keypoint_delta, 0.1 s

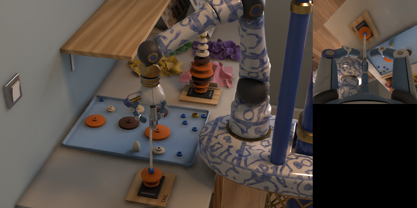R -25 905 1313, 0 100 0, -20 0 98, 28, tips 0 -22 133, 19 11 133, -19 11 132. Base. Camera 1184, 0 54 84, 100 1 0

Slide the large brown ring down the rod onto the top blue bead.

R500459501502500496501500505t500500500i500500500m501500500 B500500500
